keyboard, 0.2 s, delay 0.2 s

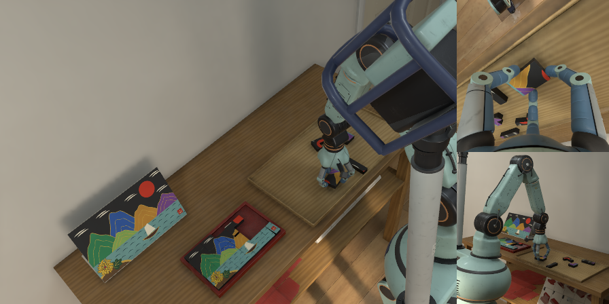R 182 1181 953, 0 100 0, -95 0 33, 49, tips 0 -33 147, 27 16 147, -28 17 146. Base. Camera 1221, -10 73 68, 99 13 0

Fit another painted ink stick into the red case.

> a37 r4 s20 e15 x15 middle 0 -1 1
